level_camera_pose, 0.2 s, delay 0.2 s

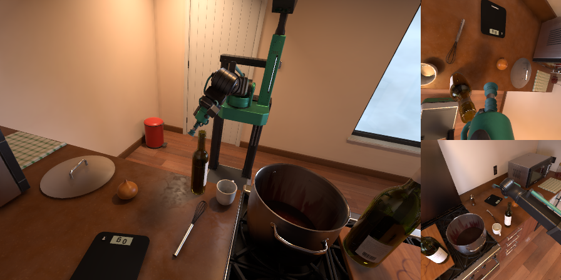R -36 307 543, -48 84 -26, -82 -53 -21, 40. Camera 599, 5 51 86, 100 -9 0
R491577386452584474418447479040

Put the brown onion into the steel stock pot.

R469590394446576465429436472040
